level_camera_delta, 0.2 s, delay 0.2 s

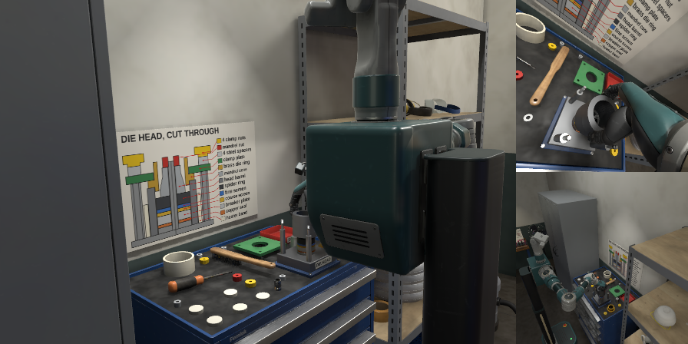R 130 346 1222, 0 100 -1, -55 0 83, 70, tips 15 5 125, 25 90 126, 6 91 126, -10 43 56, -22 42 51. Base. Camera 496, -1 16 99, 100 4 0

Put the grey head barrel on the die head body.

R500500498502500497485t503543491i497477499m500477496r500499500l501500500 B500500500
